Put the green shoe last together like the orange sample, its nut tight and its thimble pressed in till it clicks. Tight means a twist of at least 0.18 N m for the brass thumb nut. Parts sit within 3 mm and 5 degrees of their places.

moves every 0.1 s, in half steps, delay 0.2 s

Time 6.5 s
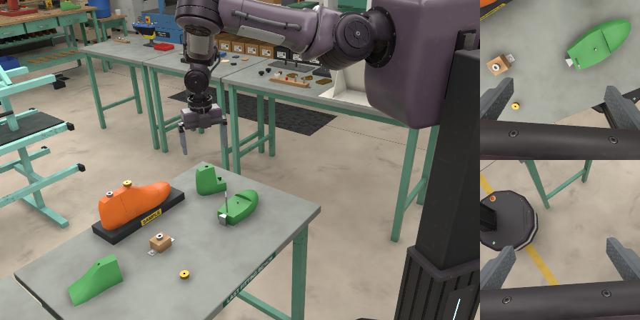C528 R648608606453587483466500594110e718540553 L474633519500600500594500533110e487523456

hold
hold
hold
R502498495
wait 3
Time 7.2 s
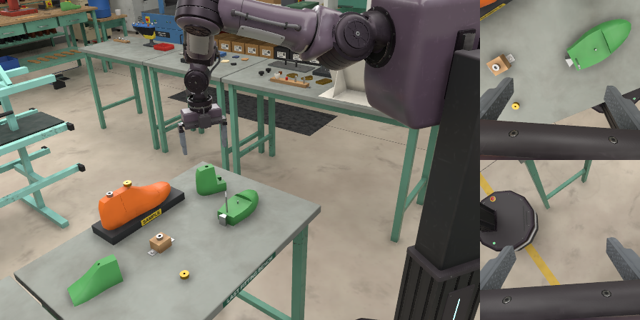C528 R648608606453587483467500594110e718540553 L474633519500600500594500533110e487523456

hold
hold
L498496494502498499500
L494496494502494499500
L491496492501492497500
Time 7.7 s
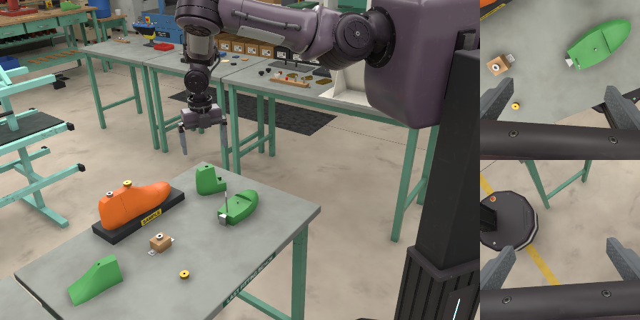C528 R648608605453587483467500594110e719540553 L474633519500600500594500533110e487523456

L492496490503492497500
L490496489505490496500
L489496487505488496500
L491498486504488494500
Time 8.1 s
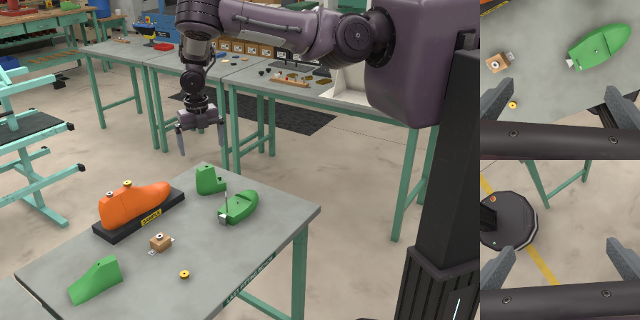C528 R648608605453587483467500594110e719540553 L472633517502600502593498538110e487525453

L492498488506488492500
L494500487508486491500
L497504491507484489500
L502506493506484487500e499526484
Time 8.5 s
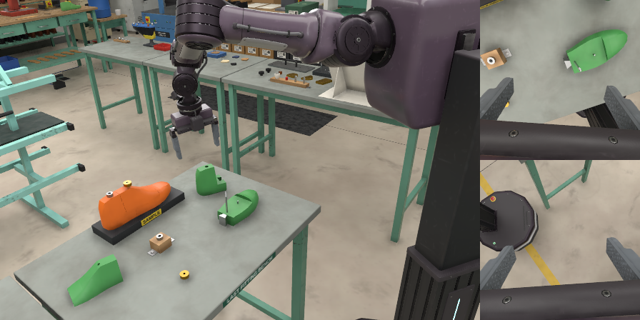C528 R648608605453587483467500594110e719540552 L469632515507600507588491547110e487528448

L505508496508486487500e499534484
L511510502510486486500e499538485
L517512507509486484500e499542490
L524514515509488482500e497554491
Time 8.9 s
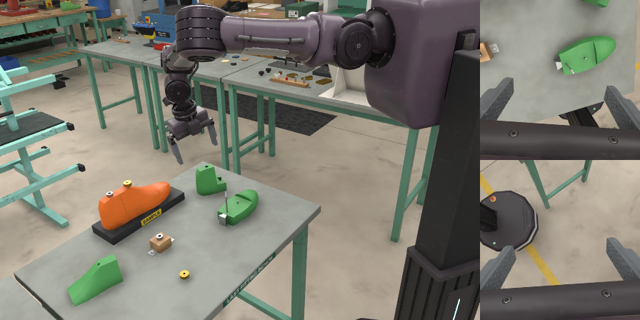C528 R648608605453587483467500594110e719540553 L469634515516598514580479556110e487533444

L527514523511492482500e497556499
L534512531510494480500
L536510538510494480500
L543510545510496480500e496552520
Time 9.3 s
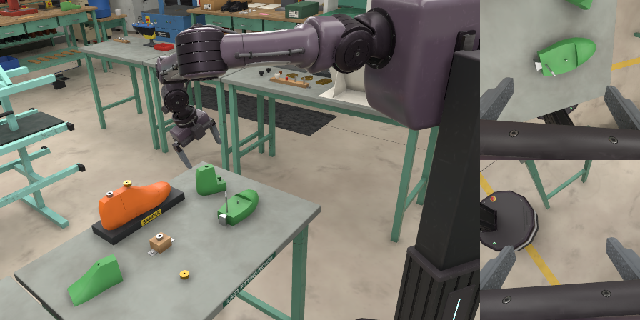C528 R648608605453587484467500594110e719540553 L474638520528593523571464560110e487542442

L545506550509500482500e497546528
L546504554507504483500e498546539
L547508552506504485500e496542544
L544508548502506489500e496530550
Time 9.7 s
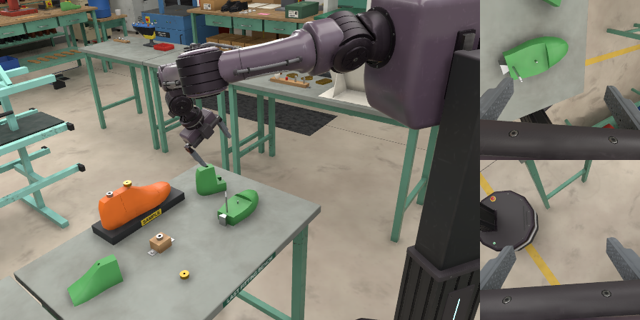C528 R648608605453587483467500594110e718540553 L483640531541586529564450558110e486552446

L541508545499508492500e495524559
L534508543497510497500e498518562
L529510536496512499500e499510564
L522508533495512504500e499502564
